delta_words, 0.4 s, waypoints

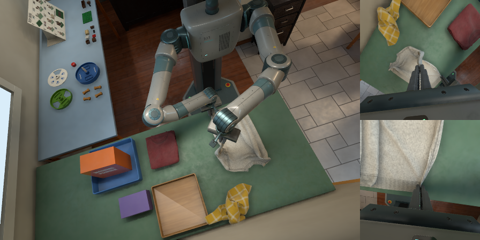R 10 1230 539, 0 100 0, -96 0 -29, 4. L 57 950 274, 0 100 0, -90 0 44, 4. Base. Camera 1244, -15 91 38, 99 16 0

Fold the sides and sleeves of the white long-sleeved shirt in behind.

R right 7 up 17 away 5 tipaway 0 open 2 L right 26 up 11 away 11 ccw 3 open 2 B500500500
